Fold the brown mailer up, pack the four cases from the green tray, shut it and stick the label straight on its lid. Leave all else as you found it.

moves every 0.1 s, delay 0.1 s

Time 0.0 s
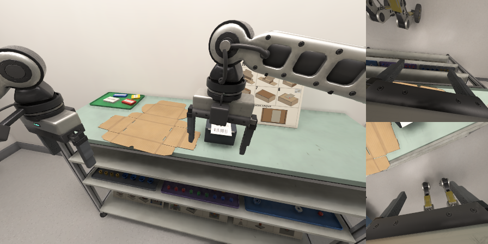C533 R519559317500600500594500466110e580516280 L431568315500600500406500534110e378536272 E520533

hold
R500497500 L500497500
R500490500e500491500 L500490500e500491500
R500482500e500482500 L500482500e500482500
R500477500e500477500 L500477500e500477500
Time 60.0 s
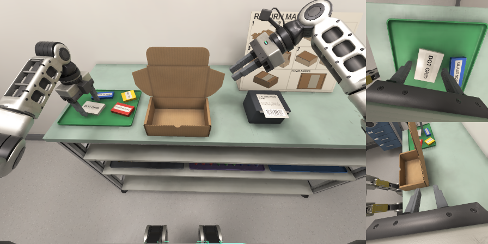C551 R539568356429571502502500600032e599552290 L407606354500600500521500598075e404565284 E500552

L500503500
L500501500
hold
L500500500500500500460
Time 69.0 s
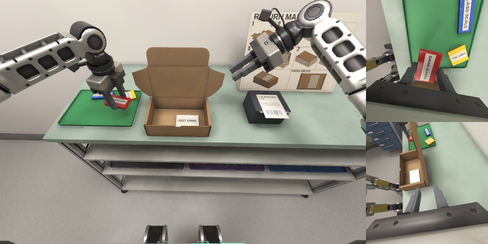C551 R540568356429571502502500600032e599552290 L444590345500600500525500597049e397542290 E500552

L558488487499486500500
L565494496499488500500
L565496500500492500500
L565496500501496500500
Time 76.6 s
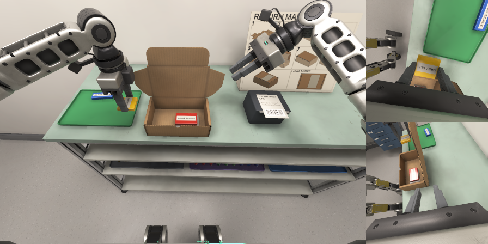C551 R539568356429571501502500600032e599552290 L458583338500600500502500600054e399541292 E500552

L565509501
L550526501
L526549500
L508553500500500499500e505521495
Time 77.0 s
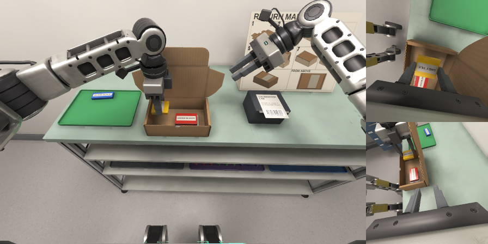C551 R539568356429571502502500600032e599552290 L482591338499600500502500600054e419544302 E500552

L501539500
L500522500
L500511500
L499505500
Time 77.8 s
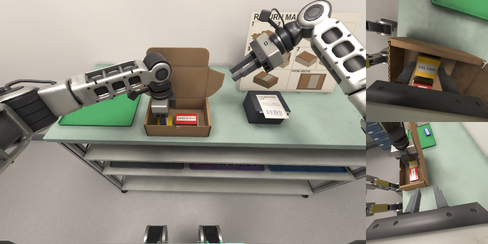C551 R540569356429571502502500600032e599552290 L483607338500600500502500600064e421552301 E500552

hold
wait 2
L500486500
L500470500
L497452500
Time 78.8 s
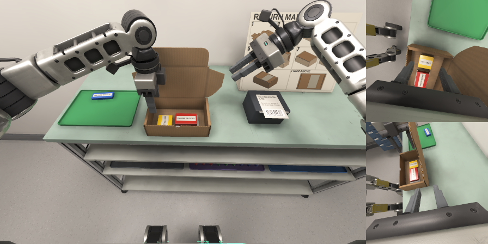C551 R539569356429571502502500600032e599552290 L473584338500600500501500600064e415543301 E500552

L431503499499467500500e453497470
L431506501499458500500
L433507507499456500540
L440511522500455500540
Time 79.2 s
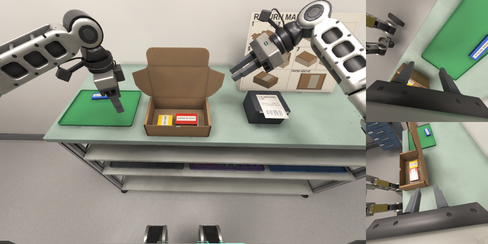C551 R540569356429571502502500600032e599552290 L443585338501600500454500589064e395542289 E500552

L449515537500455501540
L459517547499456501514
L467517551500458501500
L476515545501466501500
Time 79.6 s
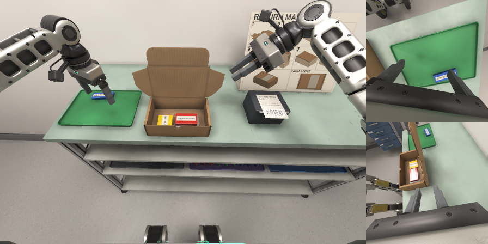C551 R539569356429571502502500600032e599552290 L422591354501600499409501541108e394543287 E500552

L482511535501475501500
L486509529501479501500
L486509528501480500500
L490507522501484500500
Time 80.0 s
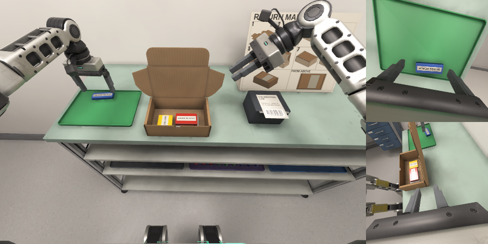C551 R540568356429571502502500600032e599552290 L414596369501600499400501502108e406542296 E500552

L496503511500492501500
L500500504
hold
hold
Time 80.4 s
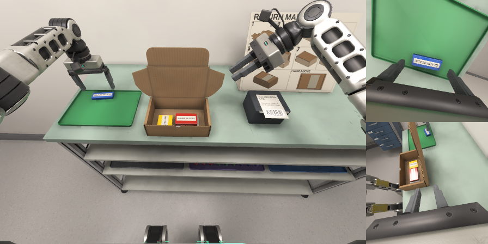C551 R540568356429571502502500600032e599552290 L412597373501600499400500491108e414540302 E500552

L501510500
L501519500
L501521500
L500517500
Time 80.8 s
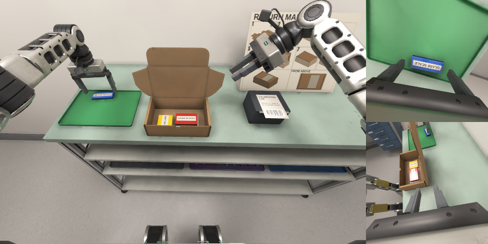C551 R540569356429571502502500600032e599552290 L412602373500600499400500491108e415541302 E500552

L500513500
L500510500
L500507500
hold
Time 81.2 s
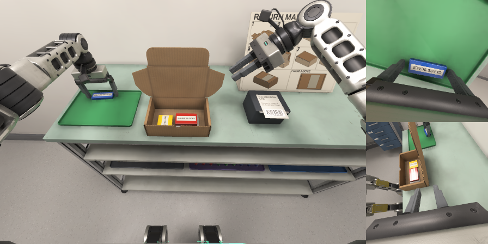C551 R539569356429571502502500600032e599552290 L412608373500600499400500491108e418544302 E500552

hold
L500500500
L500500500500500500460
L500501500500500500460
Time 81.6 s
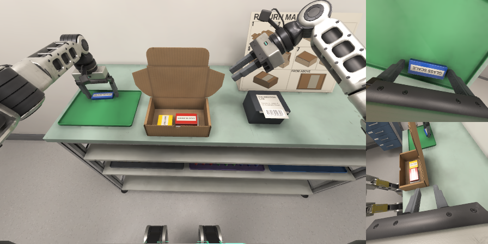C551 R539569356429571502502500600032e599552290 L412608373500600499400500491105e418544302 E500552

L500501500500500500460
L500501500500500500490
L500501500500500500490
L500501500500500500490
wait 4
L499493500
L500485499
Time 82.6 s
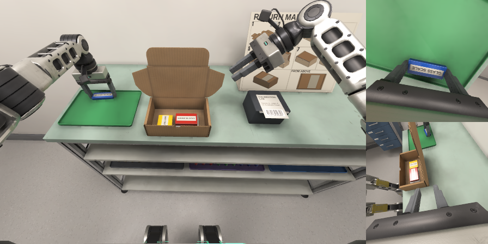C551 R539569356429571502502500600032e599552290 L412608373500600499400500491089e418544302 E500552

L504473493
L508465486e466493484
L512466479
L518476470500501499500
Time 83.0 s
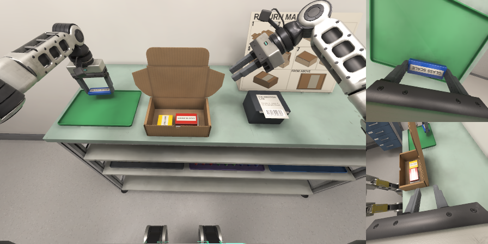C551 R540568356429571501502500600032e599552290 L414598370500600500400500491089e409542298 E500552

L522485462500503499500
L525488455499503500500
L530487449499503500500
L539487451499504499500e484499485
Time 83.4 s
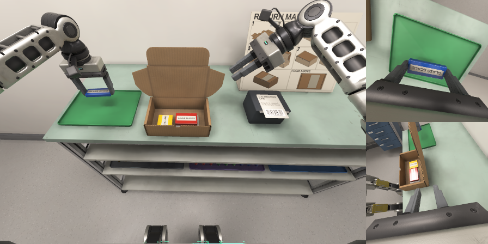C551 R540568356429571501502500600032e599552290 L423589355500600501400500494089e396543288 E500552

L549488459499504499500
L558491473499504500500
L565494489499503500500
L568496498499502499500e537497531
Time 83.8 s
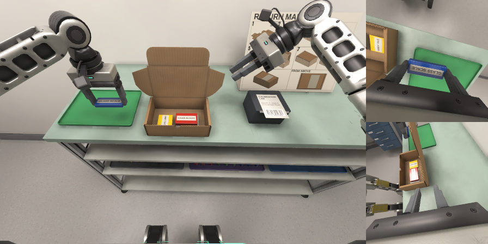C551 R540568356429571501502500600032e599552290 L442584338500600501400500500089e394544287 E500552

L568497500e541491531
L567497500
L567497501
L567497501
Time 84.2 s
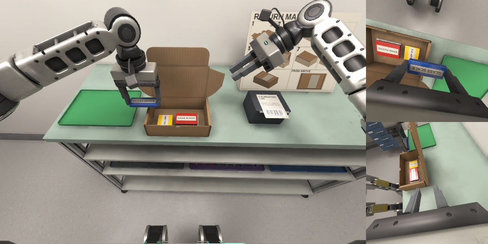C551 R539568356429571502502500600032e599552290 L472583337500600499400500502089e412542300 E500552

L567499500
L555514500
L534538500
L515547501
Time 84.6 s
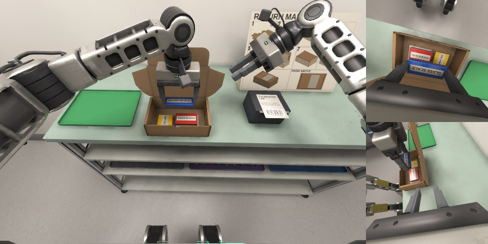C551 R539568356429571502502500600032e599552290 L499584338500600499400500502089e435543307 E500552

L504537501
L500522500
L499511499
L499505500e499500500
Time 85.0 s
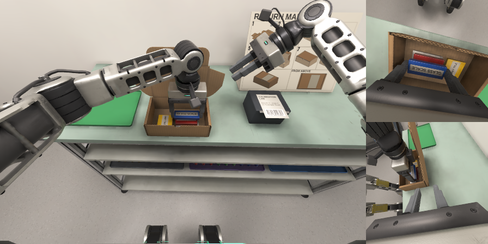C551 R539568356429571502502500600032e599552290 L503600338500600500400500502089e439550305 E500552

Le499497501
L499500500500500500510
hold
L500500500
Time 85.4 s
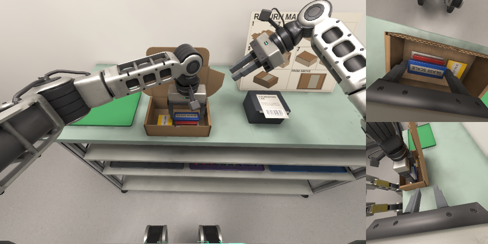C551 R539568356429571502502500600032e599552290 L503601338501600500400501502099e438550305 E500552

hold
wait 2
L500488500
L498475500
L487462500
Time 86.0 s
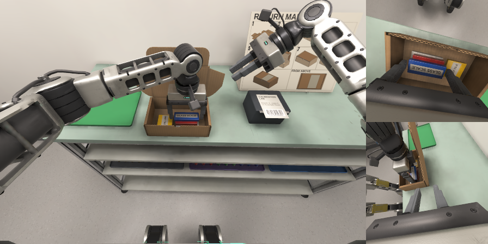C551 R540568356429571501502500600032e599552290 L503600338501600500400501502099e438549305 E500552

L472459499
L452472498501500500500
L437491497502500501500
L429500497504500501500e437499477
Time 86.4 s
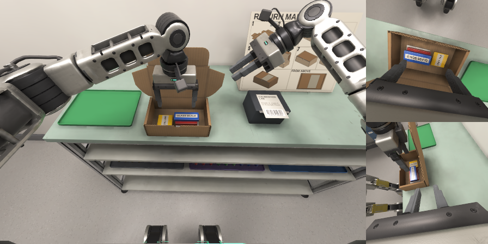C551 R539568356429571502502500600032e599552290 L491585337501600501400501502099e427544305 E500552

L429501497507500500500e436497470
L429502497508500500500e439497463
L430504497508500500500e444497457
L433511492508500500500
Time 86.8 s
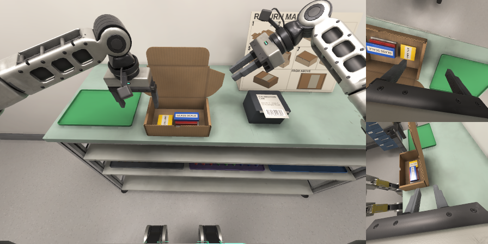C551 R540568356429571501502500600032e599552290 L461585336501599510400501502099e400543292 E500552

L436519487508500500500
L439527482508500500500
L443533481508500500500
L452540485506500501500
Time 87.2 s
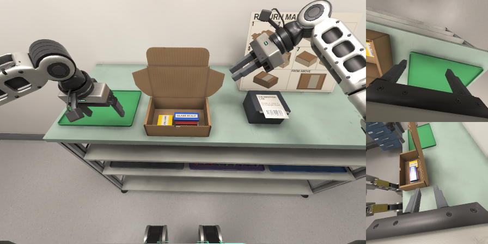C551 R540568356429571501502500600032e599552290 L433592331501597523400501502099e380542269 E500552

L463543493504500501500
L480529507
L494510520
L501500531
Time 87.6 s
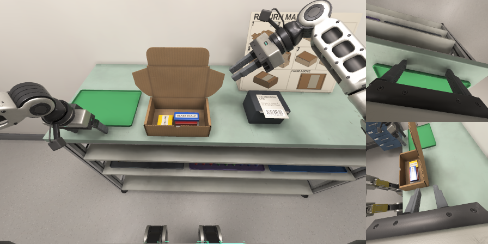C551 R540568356429571502502500600032e599552290 L417608328501596529400500502099e374541255 E500552

L501500537e512508527
L501500540
L501499540
L502499539
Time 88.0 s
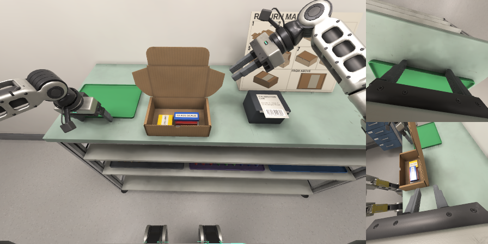C551 R540568356429571502502500600032e599552290 L417608343501596529400500502099e379544266 E500552

L501500539
L501500540
L501500540
L501499539
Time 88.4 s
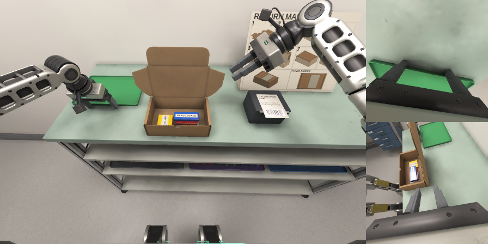C551 R540568356429571502502500600032e599552290 L417608360501596528400500502099e388548279 E500552

L501500539
L501500540
L501500538
L500499528
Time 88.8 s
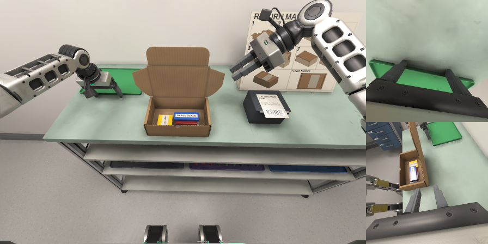C551 R540568356429571502502500600032e599552290 L418608377501596528400500502099e401548291 E500552

L500498516
L499493502
L499489493
L498492492
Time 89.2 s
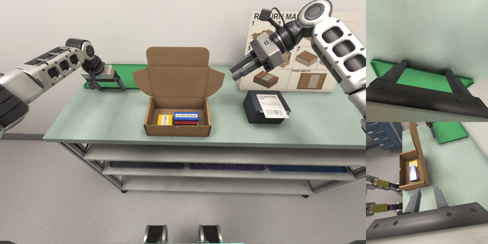C551 R540568356429571502502500600032e599552290 L418607384501596529400500502099e409547297 E500552

hold
hold
hold
L500479495501506498500e486490493
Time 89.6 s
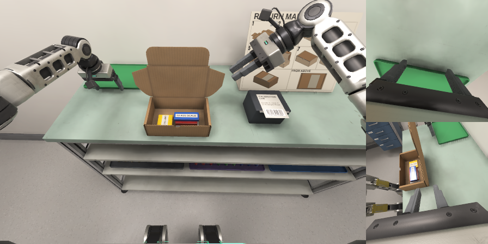C551 R539568356429571501502500600032e599552290 L418605383501596529400500502099e406546295 E500552

L500459490503514496500
L499449486506525493500
L503451485508533491460
L511456483509537490460
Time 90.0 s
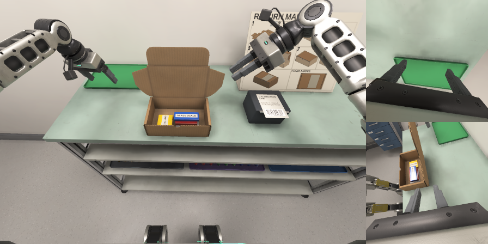C551 R539568356429571501502500600032e599552290 L418588378516593533404506529099e397542291 E500552

L522463480510539490460
L533474478510539490472
L540483477509538490500
L544487477509538490500e504505503
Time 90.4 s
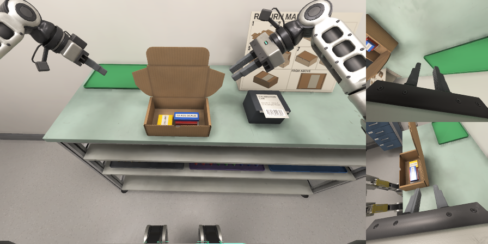C551 R540568356429571501502500600032e599552290 L429574369547584528437510577032e391541285 E500552

L545489477509538490500e508504507
L544489477509538490500
L540490479508535491500
L525493487505522494500
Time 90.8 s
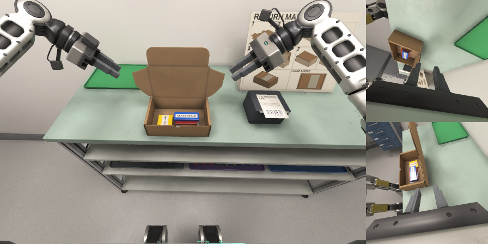C551 R539568356429571502502500600032e599552290 L448569360568573505489503599032e394544287 E500552

L509497495
L500500499
L499501500500500500500
hold
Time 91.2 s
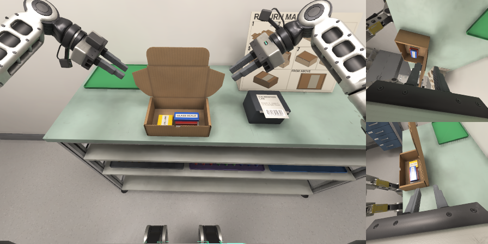C551 R540568356429571502502500600032e599552290 L452568357571570498502500600032e397545289 E500552

hold
R492507501 L508507500
R485515501 L515515499
R482519501 L518519499
R482517500500499500500 L518518500
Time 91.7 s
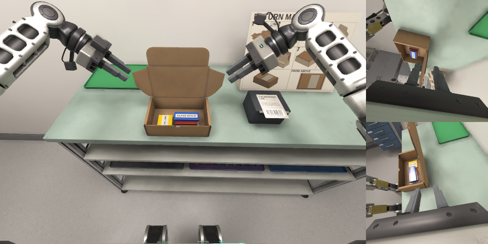C551 R536571356429571501502500600032e598554290 L455571357571571498502500600032e398546290 E500552

R482517500e494505502 L518517500
R483516500 L516516500
R490510501 L510510500
L504503500
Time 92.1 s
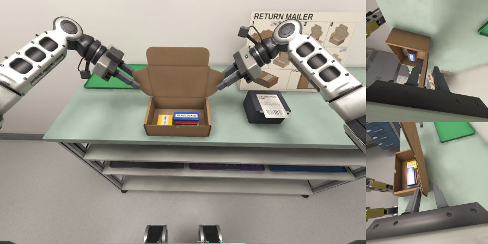C551 R529579356429571501501500600032e595556291 L463579357571571498502500600032e401550290 E500552

R500500500
hold
R500500500500500500468 L499500500500500500468
hold
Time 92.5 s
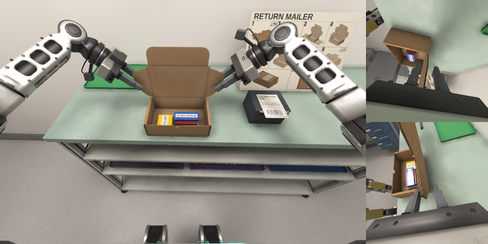C551 R528580356429571501501500600032e594557291 L464579357571570498502500600032e401551290 E500552

hold
hold
hold
hold
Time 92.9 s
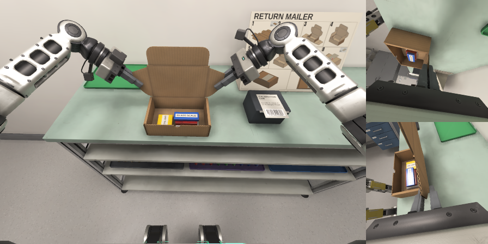C551 R528580356429571501501500600002e594557291 L463579357571570498502500600002e401551290 E500552

hold
hold
R500500497500512500500 L500501497500488500500
R499500494500524500500 L500501494500476501500e472502474
R498501490500532499500 L501501490500468501500e468499469
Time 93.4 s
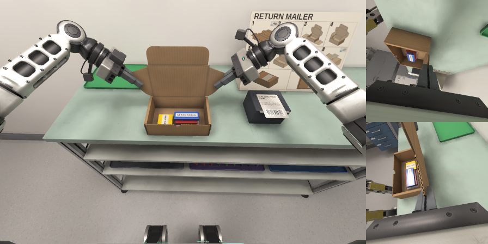C551 R528580356430571505508500600002e596558289 L463579357571571503495500600002e399551288 E500552

R497501489500535499500 L502501490499465501500
R496501489499535499500 L504501490499465501500
R495501490499534499500 L505501490499465501500e490503485
R493502492499535499500 L507502491498464501500e504519493
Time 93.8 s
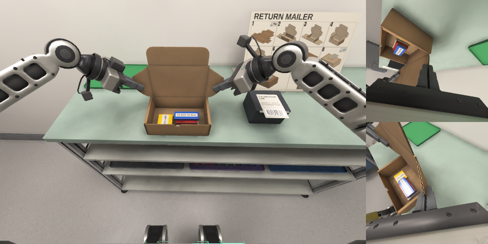C551 R527580352441570539555499583002e606560279 L465579353561570537448500585002e387550276 E500552

R492502493499537499500e479518507 L508502492498463501500e516526503
R491502494499538500500e467523514 L509502494499462500500e524526513
R490502496500538500500 L510502495500463500500
R490503496502535501500 L510503496502465499500
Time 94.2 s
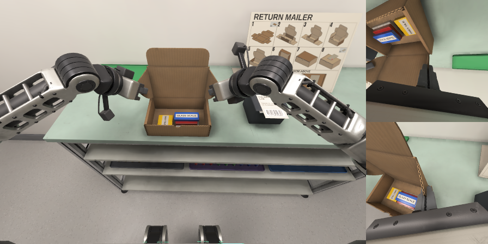C551 R523580349470570565591499542002e599567280 L468579349531570564410499544002e392560276 E500552

R491503496504531501500 L509504496504469498500
R493506495510522501500 L506506494510478498500
R496508492517512501500 L503508492517488498500
R498511491521505500500e507513482 L501511490521495498500e496516480
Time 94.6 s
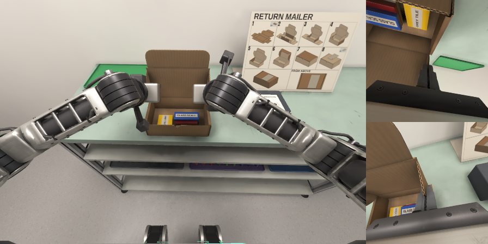C551 R520580346502562579600500497002e582575285 L471580347501562579400500501002e406569282 E500552

R499512491523501500500e512511480 L500512490523498499500e491514477
R500513492524500499500e512510479 L500513492523500500500
R501514492524499498500e510510480 L500514493524501500500
R500513493521499498500e507508484 L500513494521502500500
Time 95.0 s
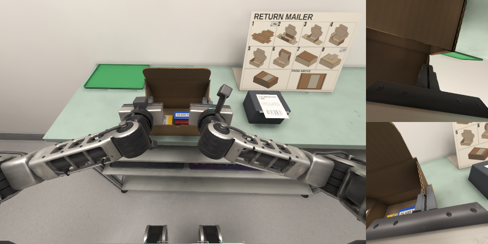C551 R519585343505530595600502494002e586580277 L472584343498530595400502497002e403576273 E500552

R500512495517499499500 L499512495517501501500
R499509497510499500500 L500508497510500500500
R500505499503500500500 L501505499503500500512
R499503500499500500500 L501502500499500500500
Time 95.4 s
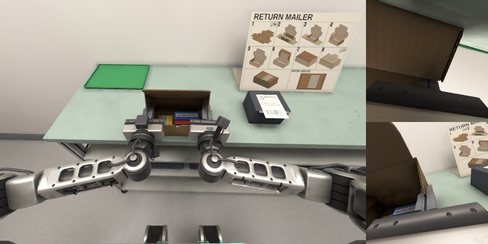C551 R520589341504503600600502496002e588583271 L471588341499503600400503499002e403580266 E500552

hold
L499500501
L499500500
L498499483
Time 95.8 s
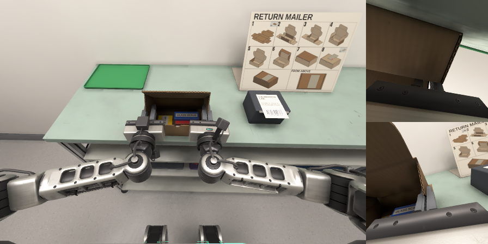C551 R519589341504502600600502496002e588583271 L472589341500504600400503500014e403580266 E500552

L495498459
L480495464494502516500e473485485
L461491491487506537500e456458498
L465481519483509546500e463450514
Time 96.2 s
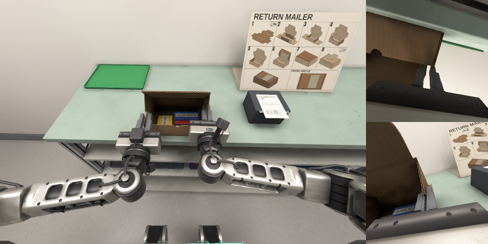C551 R519589341504502600600502496002e588583271 L468588329500507600400494501014e397578261 E500552

L486470534482510545500e486457532
L503464535481512539500e503466541
L511463524479513532500e511469542
L513464514477513528500
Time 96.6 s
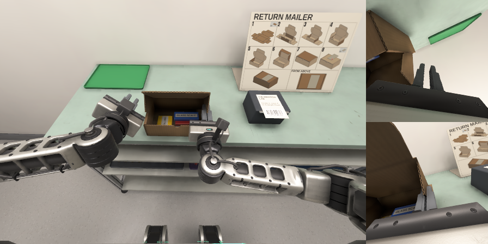C551 R519589340504502600600502496002e588583271 L460577340502534594425439524014e389560272 E500552

L517464506475514524500
L523466496471516520500
L528468489468517518540
L539480488465519516540e546453540
